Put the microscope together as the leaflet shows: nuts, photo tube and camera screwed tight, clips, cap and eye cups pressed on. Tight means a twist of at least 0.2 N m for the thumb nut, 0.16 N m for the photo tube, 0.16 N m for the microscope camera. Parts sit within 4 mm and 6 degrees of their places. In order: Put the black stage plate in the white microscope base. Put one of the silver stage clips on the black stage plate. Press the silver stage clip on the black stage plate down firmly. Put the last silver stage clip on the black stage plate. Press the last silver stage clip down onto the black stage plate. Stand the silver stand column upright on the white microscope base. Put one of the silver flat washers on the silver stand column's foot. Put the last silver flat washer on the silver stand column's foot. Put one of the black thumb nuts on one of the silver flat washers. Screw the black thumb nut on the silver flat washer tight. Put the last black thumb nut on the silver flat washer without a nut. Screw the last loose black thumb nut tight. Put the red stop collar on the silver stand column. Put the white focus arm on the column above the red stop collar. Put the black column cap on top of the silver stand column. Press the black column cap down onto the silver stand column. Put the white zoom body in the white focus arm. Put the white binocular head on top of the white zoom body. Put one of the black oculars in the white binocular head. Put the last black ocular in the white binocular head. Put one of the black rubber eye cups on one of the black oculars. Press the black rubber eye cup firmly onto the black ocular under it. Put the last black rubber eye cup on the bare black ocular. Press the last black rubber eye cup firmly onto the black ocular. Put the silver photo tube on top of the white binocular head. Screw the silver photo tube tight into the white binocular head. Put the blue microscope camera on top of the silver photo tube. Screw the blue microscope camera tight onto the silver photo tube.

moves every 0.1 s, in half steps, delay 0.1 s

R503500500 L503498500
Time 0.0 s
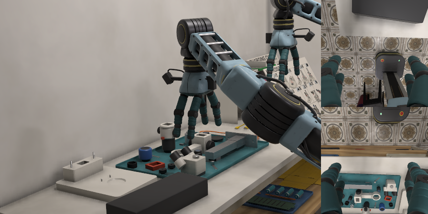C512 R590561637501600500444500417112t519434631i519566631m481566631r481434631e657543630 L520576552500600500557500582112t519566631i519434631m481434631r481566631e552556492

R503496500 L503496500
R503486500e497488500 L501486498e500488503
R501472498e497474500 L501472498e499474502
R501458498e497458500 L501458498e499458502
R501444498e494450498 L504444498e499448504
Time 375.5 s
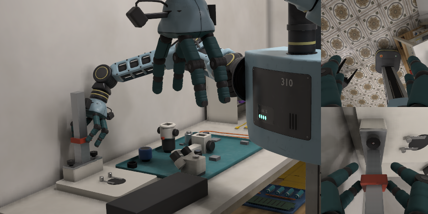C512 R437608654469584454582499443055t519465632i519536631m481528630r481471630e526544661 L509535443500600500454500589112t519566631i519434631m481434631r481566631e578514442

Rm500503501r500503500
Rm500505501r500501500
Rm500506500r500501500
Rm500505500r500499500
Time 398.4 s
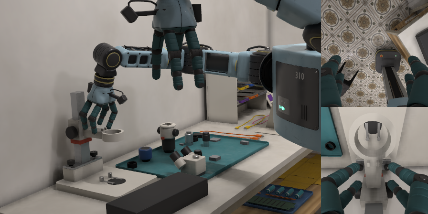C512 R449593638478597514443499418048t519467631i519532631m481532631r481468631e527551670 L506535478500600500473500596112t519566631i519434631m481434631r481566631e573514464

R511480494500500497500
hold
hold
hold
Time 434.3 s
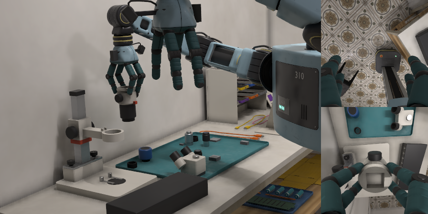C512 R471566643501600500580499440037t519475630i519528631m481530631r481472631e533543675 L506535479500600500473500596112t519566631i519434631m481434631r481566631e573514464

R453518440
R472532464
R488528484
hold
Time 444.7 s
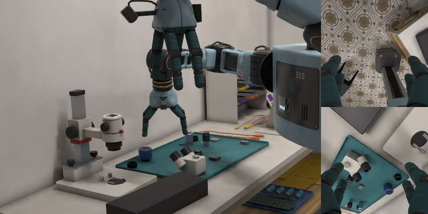C512 R500600638501598519400500507106t519439631i519561631m481561631r481439631e549553685 L506535478500600500473500596112t519566631i519434631m481434631r481566631e573514464

R529530518508614497500
R529526521506616495500
R529522523505616493500
R530518525505616493500e531508511
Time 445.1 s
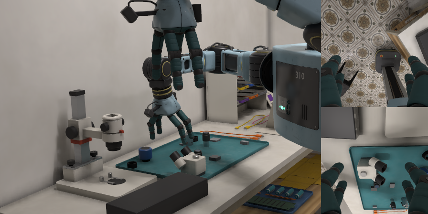C512 R505605641516597517426500567106t519439631i519561631m481561631r481439631e550553686 L506535478500600500473500596112t519566631i519434631m481434631r481566631e573514464

R532514528504614492500e541512513 Le495506504
R533512530504614492500e552512515
R533510530501614492500e562510515
R533514530500614490500e570510514
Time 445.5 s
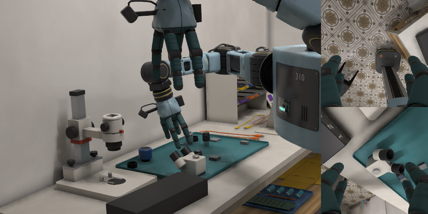C512 R511608645528596504484501599106t519439631i519561631m481561631r481439631e557555688 L506535478500600500473500596112t519566631i519434631m481434631r481566631e573515464

R533518530498610491500e575512512
R532524528497600492500e575512508
R527532522499568496500
R522538518499536498500
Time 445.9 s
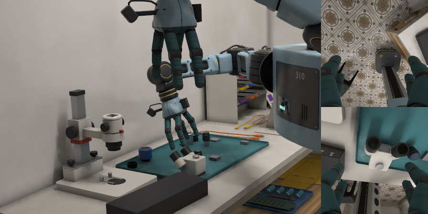C512 R516611650529594484546501589106t519439631i519561631m481561631r481439631e570557690 L506535478500600500473500596112t519566631i519434631m481434631r481566631e573514464

R513528510
R508516504
hold
hold
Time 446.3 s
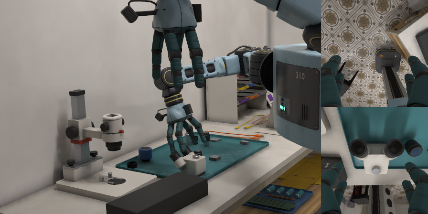C512 R519616652527594479560501580106t519439631i519561631m481561631r481439631e575557690 L506535478500600500473500596112t519566631i519434631m481434631r481566631e573514464

hold
R509516498502500499500
R514534499502502499500
R516550498
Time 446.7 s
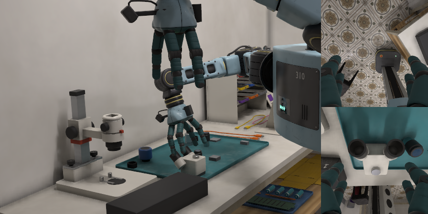C512 R519618652527594479560500580106t519439631i519561631m481561631r481439631e575557690 L506535478500600500473500596112t519566631i519434631m481434631r481566631e573514464

R512552499
R507546499
R504536499
hold
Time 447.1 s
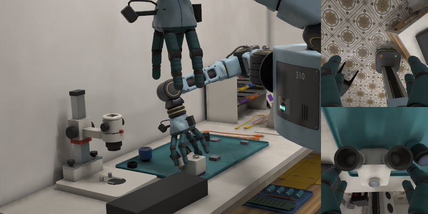C512 R521626652528594480560500580106t519439631i519561631m481561631r481439631e575556690 L506535478500600500473500596112t519566631i519434631m481434631r481566631e573514464

R502508499
hold
R502500499
hold
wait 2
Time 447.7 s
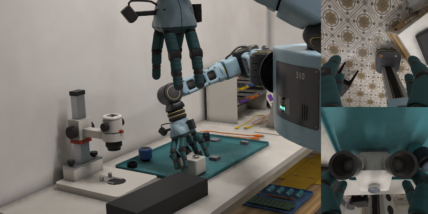C512 R521628652527594480560500580106t519439631i519561631m481561631r481439631e574556690 L506535478500600500473500596112t519566631i519434631m481434631r481566631e573514464

Rt499506500i500495500m500494500r500505500
hold
Rt500506500i500495500r500505500
Rt500506500i500495500m500495500r500505500
Rt500501500i500495500m500495500r500505500
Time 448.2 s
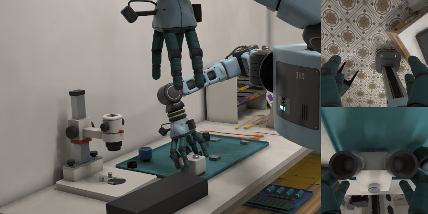C512 R521628652527594480560500580095t518445631i519556631m481555631r481444631e574556690 L506535478500600500473500596112t519566631i519434631m481434631r481566631e573514464

Ri500495500m500495500r500505500
Ri500501500m500495500r500505500
Ri500501500m500495500r500505500
Rm500495500r500505500
